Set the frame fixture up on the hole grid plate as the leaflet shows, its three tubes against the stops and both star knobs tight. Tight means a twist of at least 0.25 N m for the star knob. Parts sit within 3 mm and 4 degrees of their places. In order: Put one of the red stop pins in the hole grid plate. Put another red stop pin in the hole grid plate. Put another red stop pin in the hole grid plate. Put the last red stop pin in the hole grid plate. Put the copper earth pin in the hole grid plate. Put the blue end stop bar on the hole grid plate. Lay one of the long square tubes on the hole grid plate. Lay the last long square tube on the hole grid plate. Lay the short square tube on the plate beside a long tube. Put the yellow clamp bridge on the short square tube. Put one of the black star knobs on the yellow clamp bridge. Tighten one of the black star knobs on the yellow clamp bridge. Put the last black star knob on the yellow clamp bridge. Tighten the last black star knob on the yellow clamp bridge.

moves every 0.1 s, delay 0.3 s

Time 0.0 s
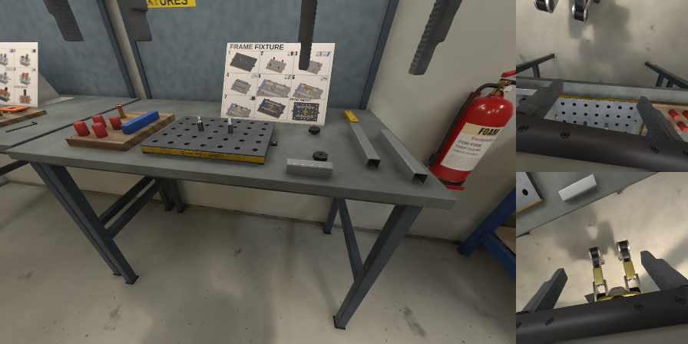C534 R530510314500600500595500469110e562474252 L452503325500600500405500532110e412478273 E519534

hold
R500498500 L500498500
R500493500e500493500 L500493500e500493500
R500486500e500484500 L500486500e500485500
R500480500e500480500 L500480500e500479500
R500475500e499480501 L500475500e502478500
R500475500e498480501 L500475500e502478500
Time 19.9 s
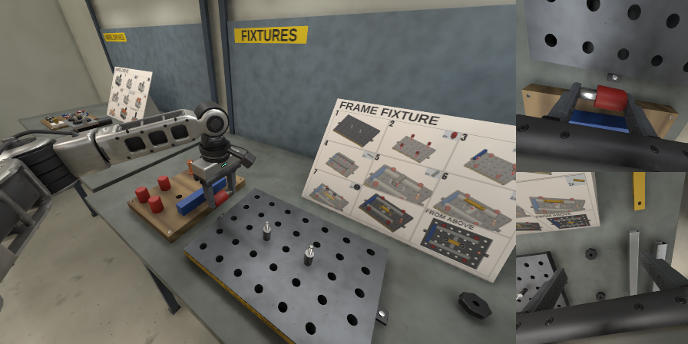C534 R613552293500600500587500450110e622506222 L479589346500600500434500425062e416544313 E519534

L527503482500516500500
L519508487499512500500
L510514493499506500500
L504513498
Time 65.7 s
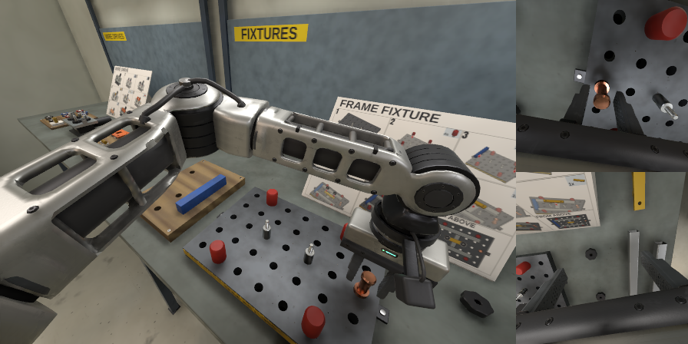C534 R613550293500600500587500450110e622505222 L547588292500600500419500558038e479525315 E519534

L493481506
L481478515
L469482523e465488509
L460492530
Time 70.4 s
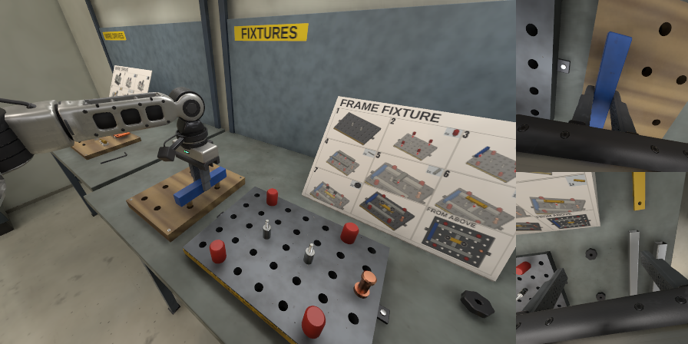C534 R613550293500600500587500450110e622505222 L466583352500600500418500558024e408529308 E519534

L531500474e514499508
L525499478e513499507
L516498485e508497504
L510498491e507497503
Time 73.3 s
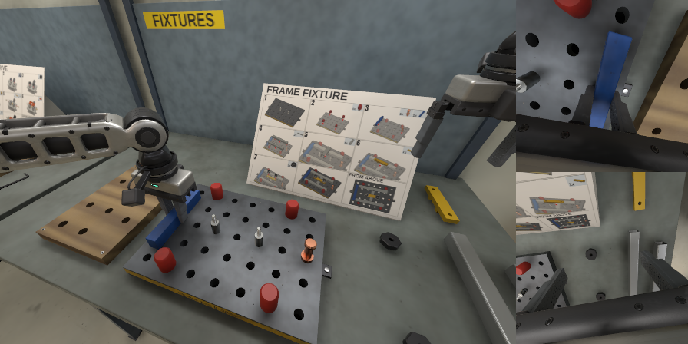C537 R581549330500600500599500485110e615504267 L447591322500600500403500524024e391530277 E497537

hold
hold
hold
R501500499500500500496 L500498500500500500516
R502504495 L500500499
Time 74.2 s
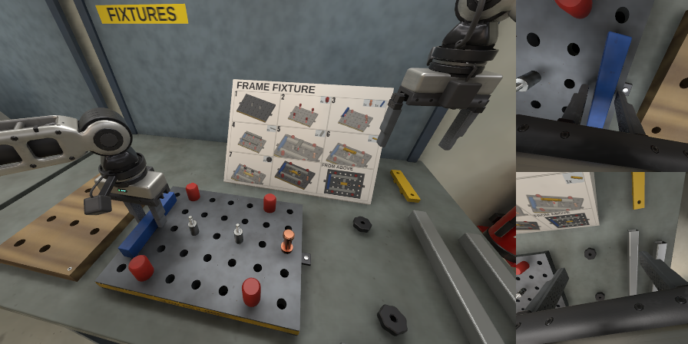C537 R576551332500600500600500490096e615505271 L442591319500600500402500518040e388529271 E494537

R514532468500503500489 L479471499
R514532467500503500500 L466475498
R515532467499503500488 L457481497
R515531468499503500500 L453484496
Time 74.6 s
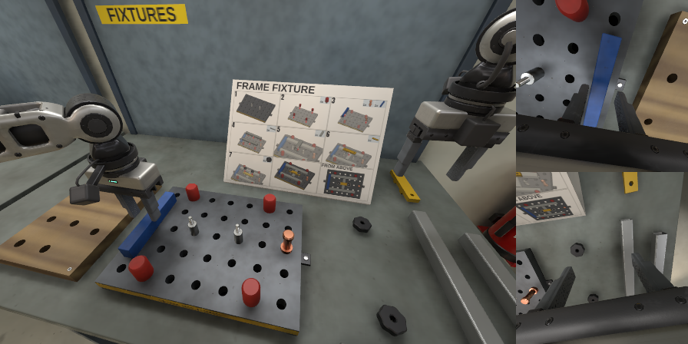C537 R582564320500600501599500486074e625519262 L438582318500600500402500519040e386526267 E494537

R514531469499503500493 L454485496e487497475
R512527473499503500500 L459487497
R510522478500502500497e502521474 L466489498
R507515485 L476493499
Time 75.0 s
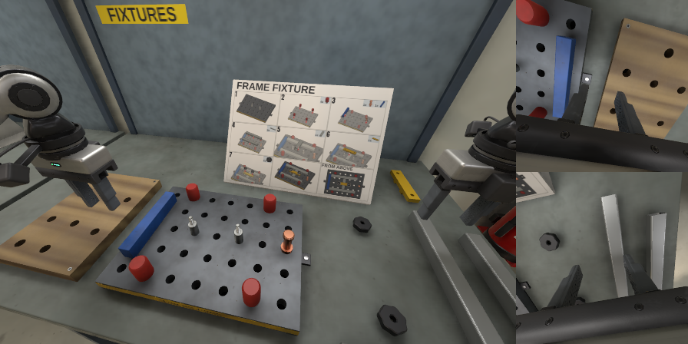C537 R589578306500600500598500481055e630536248 L418574317500600500402500519040e380526256 E494537

R504509490 L485495499
R502504496500501500500
L498499500
hold
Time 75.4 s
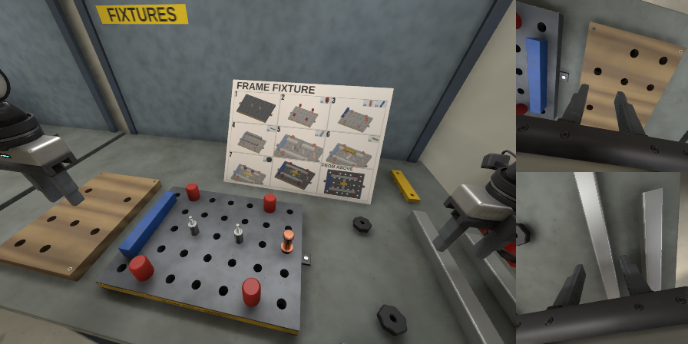C537 R592585299500600501598500480052e631543239 L407570316500600500402500519040e377526251 E494537

hold
R500507500
R500515500
R500524500
R500528500
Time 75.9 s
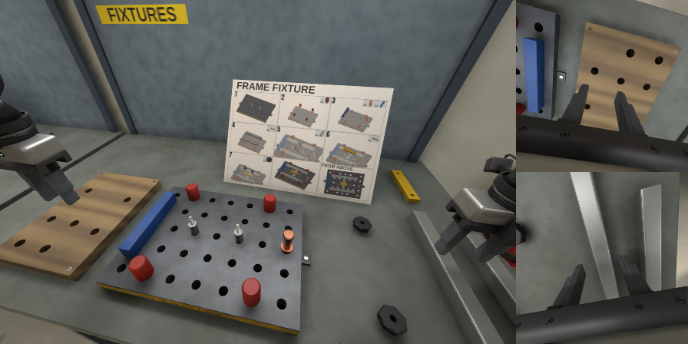C537 R592586298500600500598500479052e631543238 L406570316500600500402500518040e377526251 E494537

R500523500
R500514500
R500507500
hold
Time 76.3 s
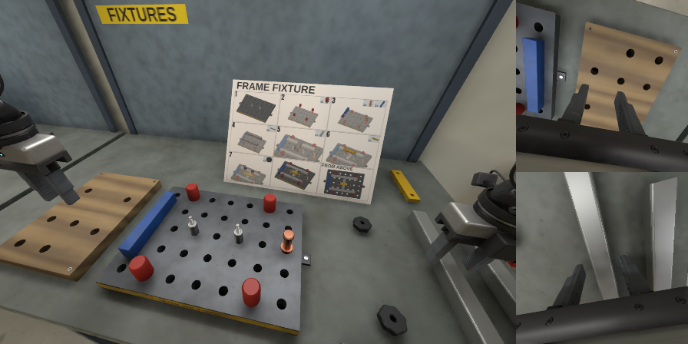C537 R592596298500600500598500479052e631543237 L407570316500600500402500518040e377526251 E494537

R500500500
R500499500500500500465
hold
hold
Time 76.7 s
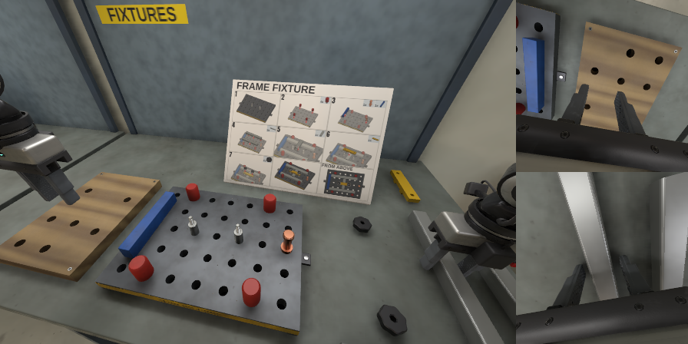C537 R592599298500600500598500479052e631543237 L407570316500600500402500518040e377526251 E494537

hold
hold
hold
R499492500
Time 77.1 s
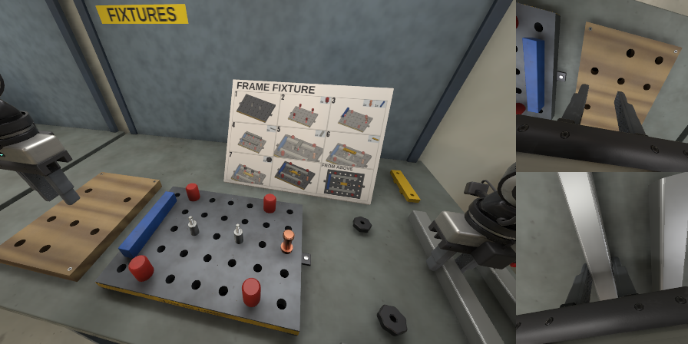C537 R592599298500600500598500479030e631543237 L407570316500600500402500518040e377526251 E494537

R498481501
R493466503500502500500
R485456504500506500500
R472460508500511499500
R461471511500515499500
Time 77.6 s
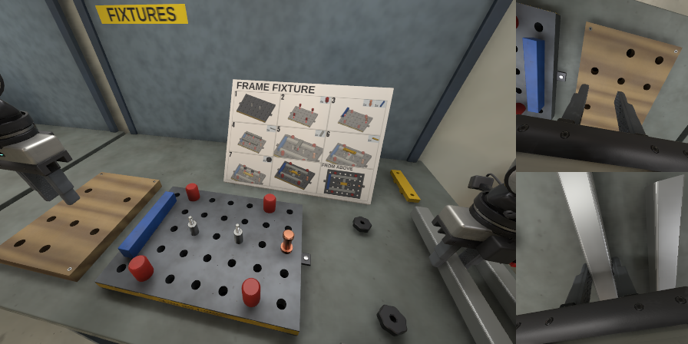C537 R591591299500600500597500477030e631542239 L407570316500600500402500518040e377526251 E494537

R456483512500517500500
R454492513500518501500
R453496513500519501500e482470544
R453496513501519500500e477469543
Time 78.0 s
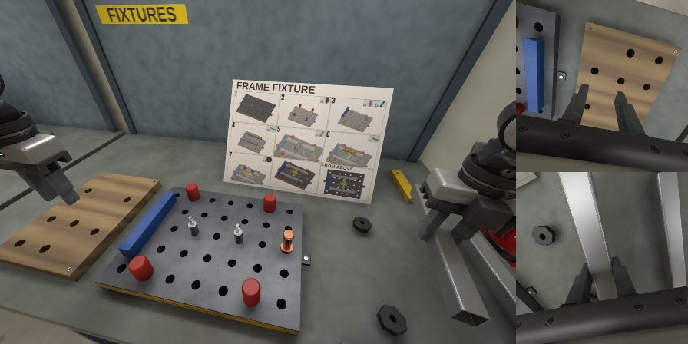C537 R576578302501600500590499457030e629531254 L407570316500600500402500518040e377526251 E494537

R454495513501518500500e472473542
R454495513500518501500e469476539
R453495513500518501500e466478537 L500500500
R453495513501519501500e462481535
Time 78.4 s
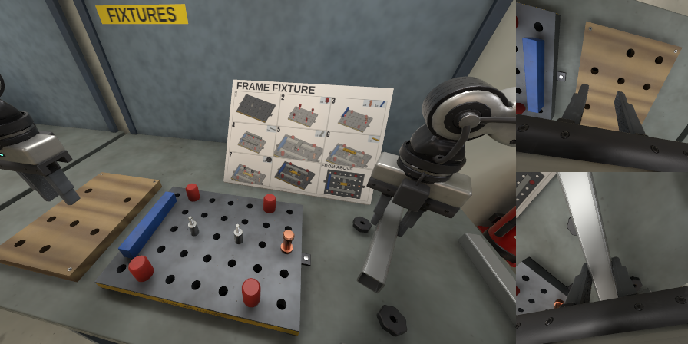C537 R553576309501600500573499431030e619518274 L407570316500600500402500518040e377526251 E494537

R453495514501519501500e459484532
R453496514500518500500e458486529
R453496513500518500500e457488525
R454495513501519501500e457489521
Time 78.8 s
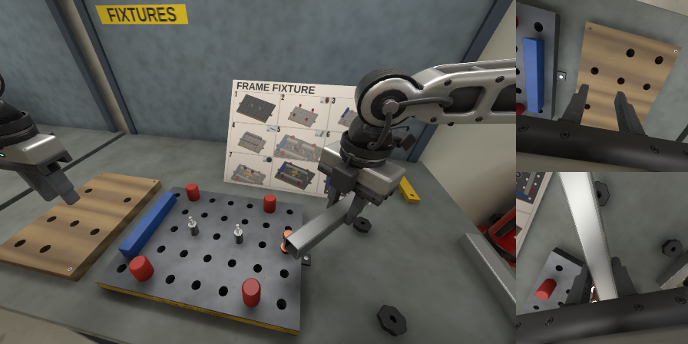C537 R535575313501600500553500415030e602510289 L407570316500600500402500518040e377526251 E494537

R454495513501519501500e457490517
R454495514501518501500
R453495514501518500500
R453495513500518500500
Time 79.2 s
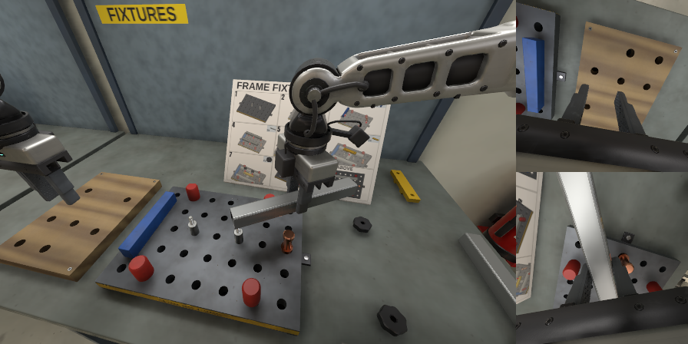C537 R515573318500600500527499404030e583505299 L407570316500600500402500518040e377526251 E494537

R454496513500518501500
R456499513501518501500
R462509511501515500500
R470518508501511500500
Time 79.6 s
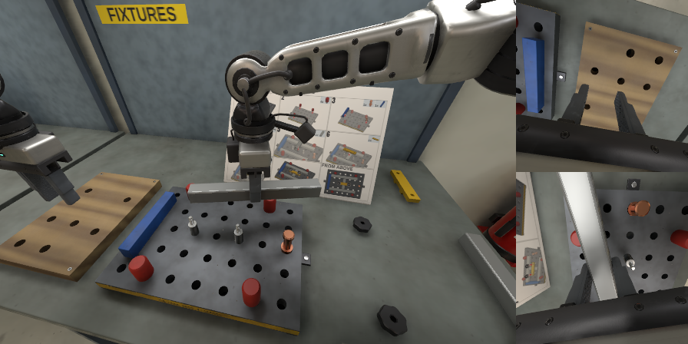C537 R494572324500600499500499400030e562504303 L407570316500600500402500518040e377526251 E494537

R484519505501507501500
R495514503
R500507501500500500500
hold
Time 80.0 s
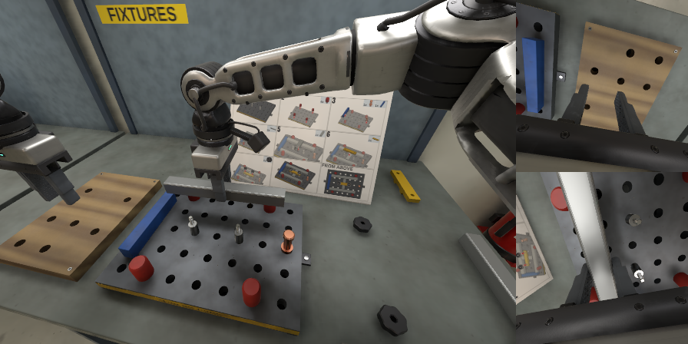C537 R481578327500600500482500402030e548509305 L407570316500600500402500518040e377526251 E494537

hold
hold
hold
hold
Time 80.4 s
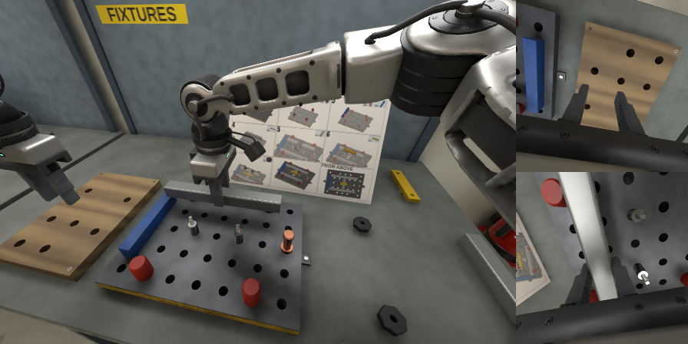C537 R481580327500600500482500402030e548510305 L407570316500600500402500518040e377526251 E494537

R500504501
R500510501e497503501
R500516501e497504501
R500519501
R499518500
R499514501500501500500
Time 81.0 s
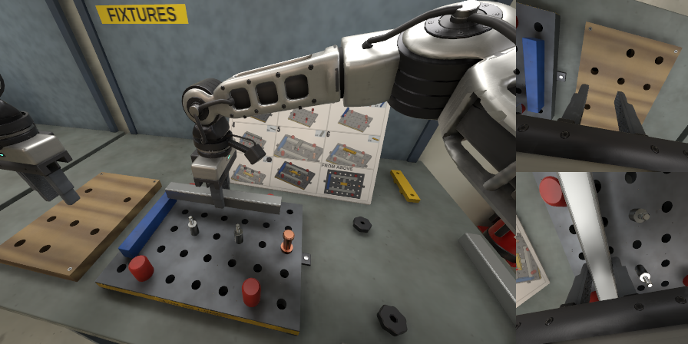C537 R481584328500600500482500402030e547511306 L407570316500600500402500518040e377526251 E494537

R498507503
R497503504
R498500503
R499499502
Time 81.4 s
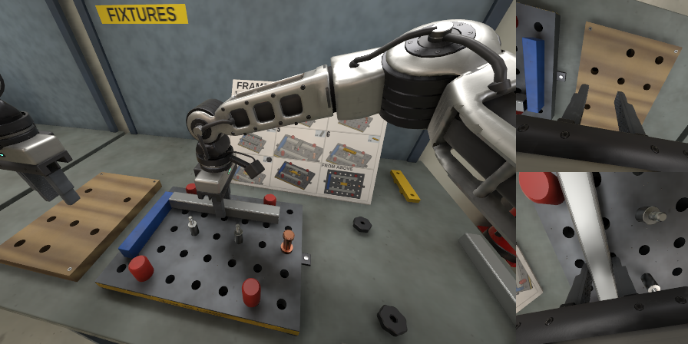C537 R481591328500600500481500402030e546515307 L407570316500600500402500518040e377526251 E494537

R499499502
hold
hold
R499500501500500500516
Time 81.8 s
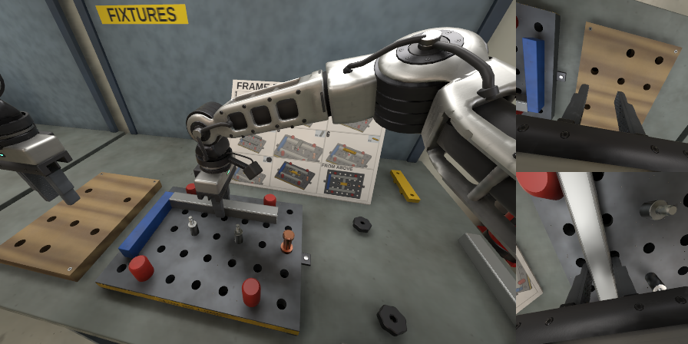C537 R480592330500600500481500402030e545516307 L407570316500600500402500518040e377526251 E494537

hold
hold
hold
hold
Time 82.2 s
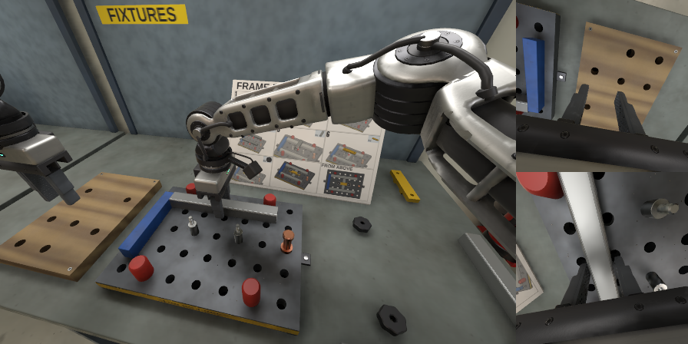C537 R480592330500600500481500402046e545516307 L407570316500600500402500518040e377526251 E494537

R500494499
R500486500
R501474500
R500465500
R500463500
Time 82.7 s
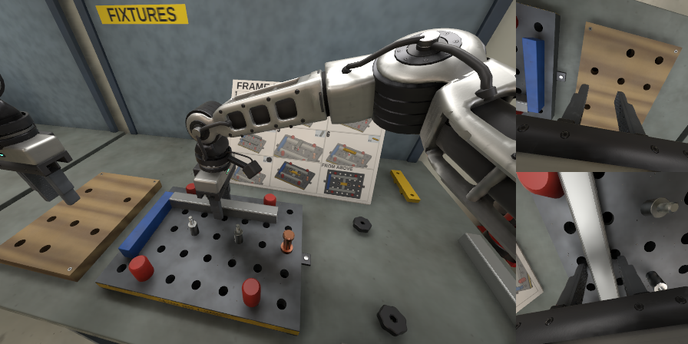C537 R479590330500600500481500402046e545514306 L407570316500600500402500518040e377526251 E494537

R500468500
R500478500
R500487500
R500494500
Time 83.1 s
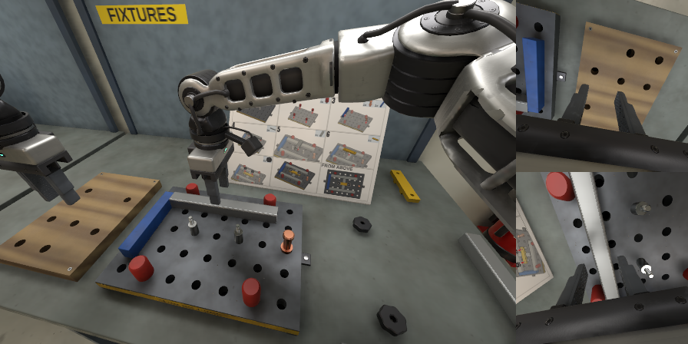C537 R480576330500600500481500402046e546508304 L407570316500600500402500518040e377526251 E494537

hold
hold
R500500500
B499500500
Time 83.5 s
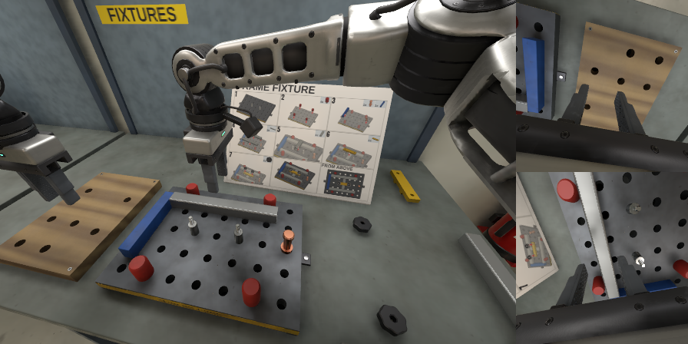C537 R480570330500600500481500402046e546506304 L407570316500600500402500518040e377526251 E494537

B490500500
B475500501
B462500502
B456500502
B459500501
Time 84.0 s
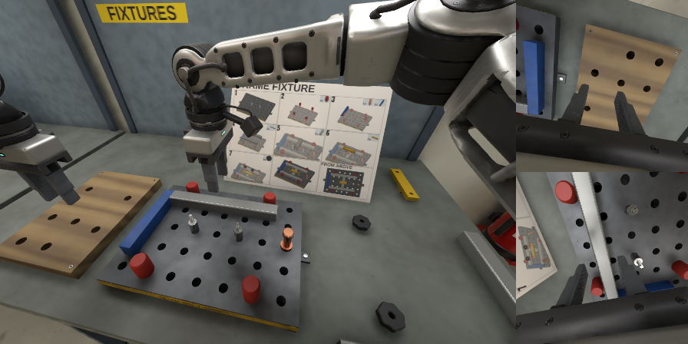C537 R480571330500600499481499402046e546506303 L407571316500600500402500518040e377526250 E494537

B472500501
B489500500
hold
hold
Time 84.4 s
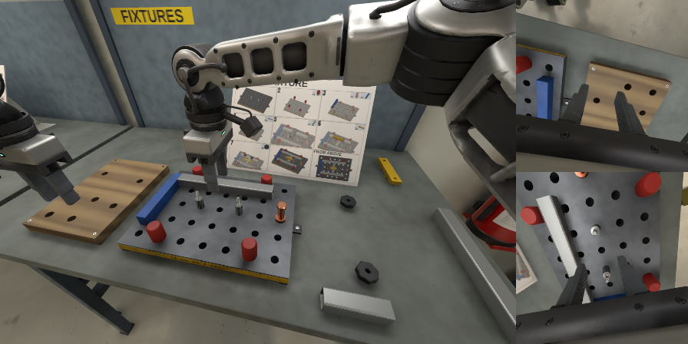C537 R479570330500600500481500402046e546506305 L407570316500600500402500518040e377526251 E494537

hold
hold
hold
R501500500
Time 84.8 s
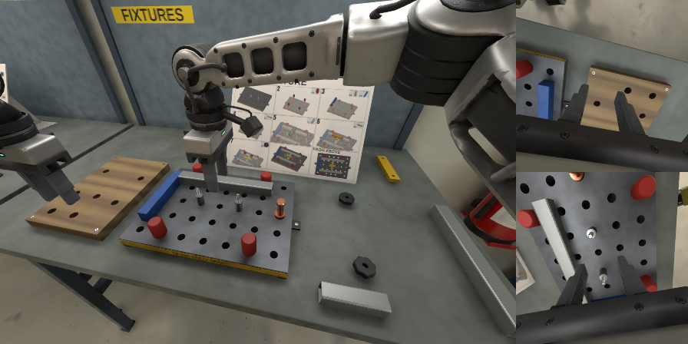C537 R480570330500600500481500402046e546506304 L407570316500600500402500518040e377526251 E494537

R508501498500497500500
R517502496500494500500
R531503494500490500500
R544505491500485500500
R550506489500483500500
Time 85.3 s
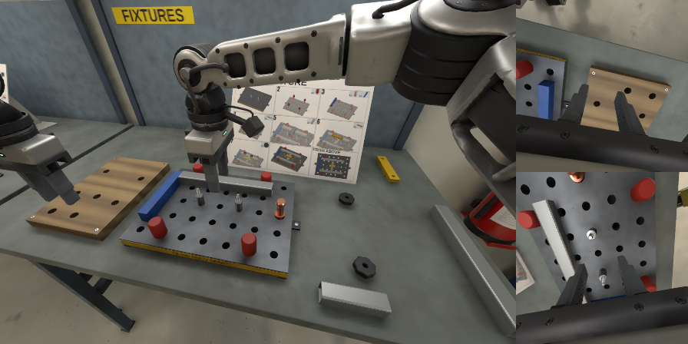C537 R482571329500600500484500401046e550506304 L407570316500600500402500518040e377526251 E494537

R552506489500482500503
R552506489499482500500
R552506489499482500500e549503485
R552506489500482499500
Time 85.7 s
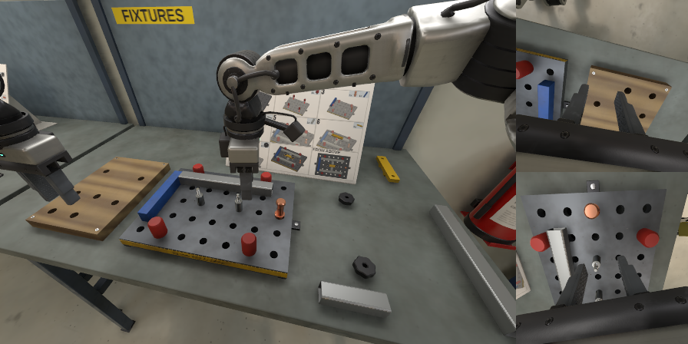C537 R501573325500600500506500400046e572506303 L407570316500600500402500518040e377526251 E494537

R552506489500482499500
R552506489499482499500
R553506489499483499500
R552506489500483500500
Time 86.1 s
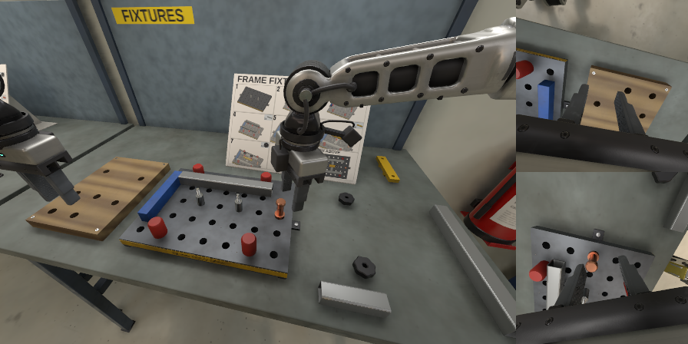C537 R524576321500600501533501406049e594509295 L407570316500600500402500518040e377526251 E494537

R552506489500482500500e540516463
R552506489500482499500e536518461
R552506489500482499500e532521459
R552506489499482499500
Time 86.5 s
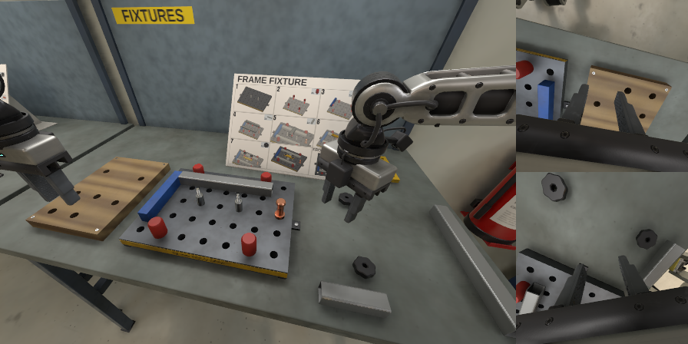C537 R547578316499600500557501418049e613516281 L407570316500600500402500518040e377526251 E494537

R552506489499482499503
R552506489500482499500
R552506489500483500500
R553506489500483500500
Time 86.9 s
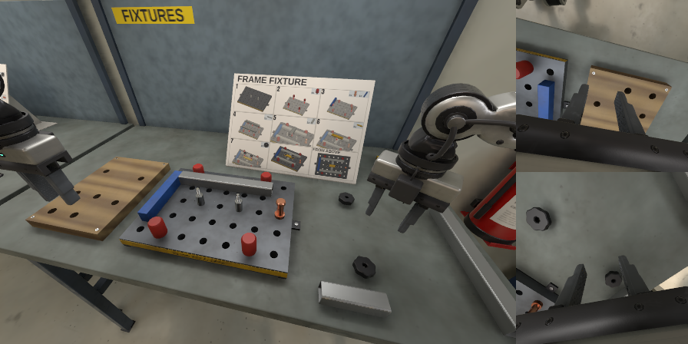C537 R570581311500600500577500437049e626527262 L407570316500600500402500518040e377526251 E494537

R552506490500482499500
R547505491499484499500
R540504492499487499500
R529503495500491499500e499513486
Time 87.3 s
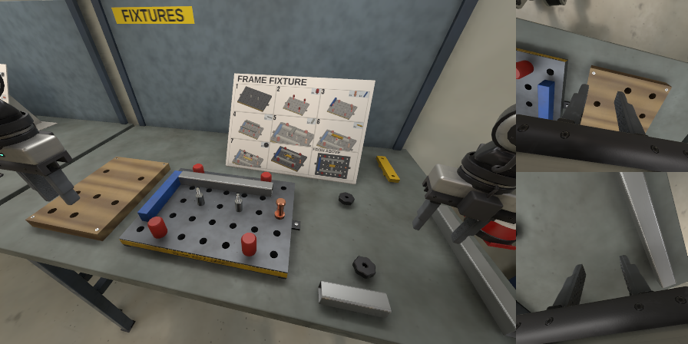C537 R593583306499600501591501460052e631538243 L407570316500600500402500518040e377526251 E494537

R518502497500494499500e499509493
R508501499
hold
hold
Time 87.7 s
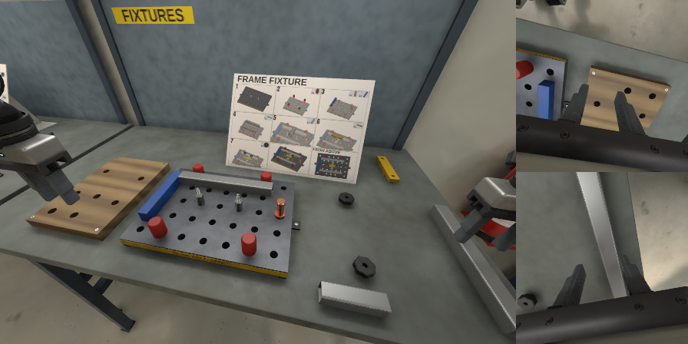C537 R608585304499600500597501476052e631544236 L407570316500600500402500518040e377526251 E494537

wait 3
R500499501
hold
R500500501
hold
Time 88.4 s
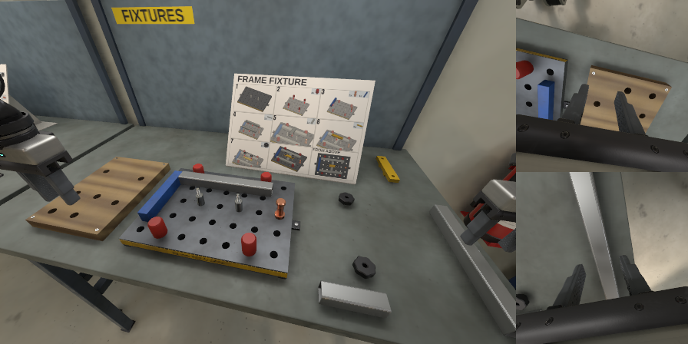C537 R609585303500600500597500478052e631544236 L407570316500600500402500518040e377526251 E494537

hold
R500507500
R500516500
R500524499
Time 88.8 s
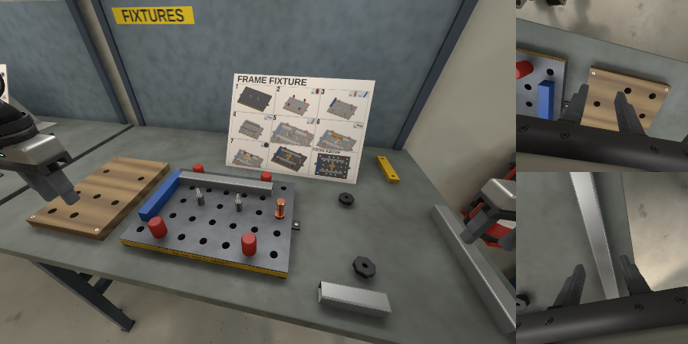C537 R609585304500600500597500478052e631544236 L407570316500600500402500518040e377526251 E494537

R500528499
R500523500
R500515500
R500507500
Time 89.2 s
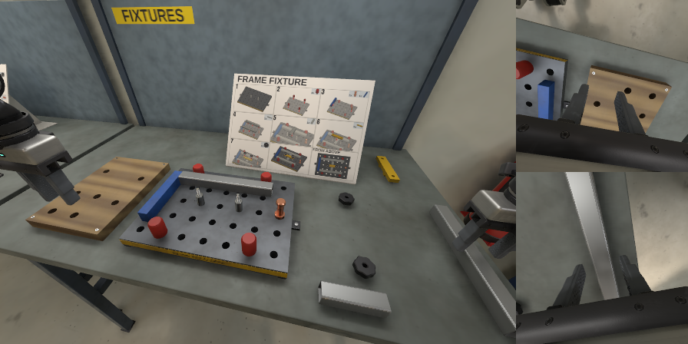C537 R609595303500600500597500478052e631544235 L407570316500600500402500518040e377526251 E494537

R500502500
hold
R500500500500500500465
hold
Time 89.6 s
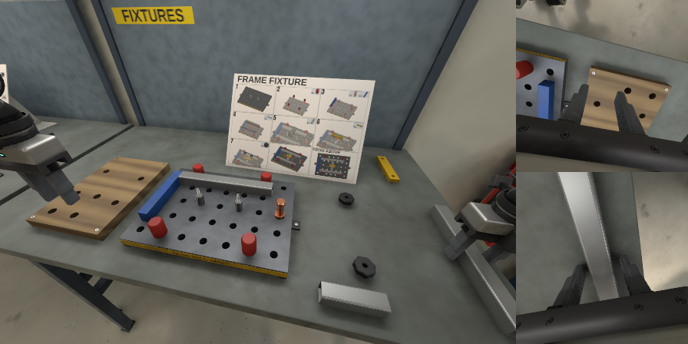C537 R609599303500600500597500478052e631544235 L407570316500600500402500518040e377526251 E494537

hold
hold
hold
hold
R499491500
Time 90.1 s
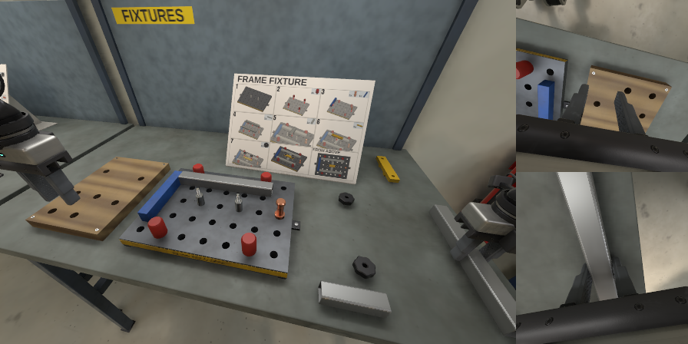C537 R609599303500600500597500478030e631544235 L407570316500600500402500518040e377526251 E494537

R497481501
R487470502501504500500
R473464503501509500500
R460472505500513500500
R450485506499516500500
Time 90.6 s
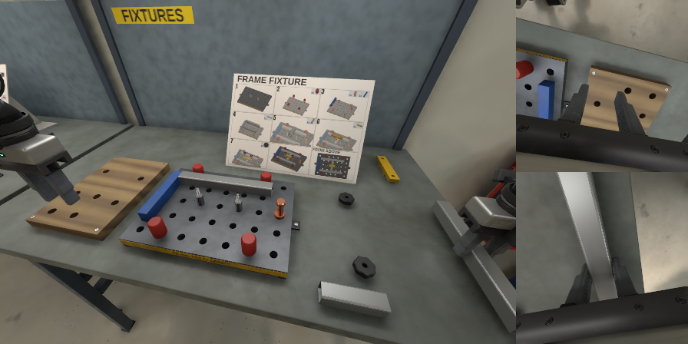C537 R606592304500600500597500475030e631543236 L406570316500600500402500518040e377526251 E494537

R446493506500517500500
R445494506500517500500
R445494506500517501500e487471543
R445494507500518501500
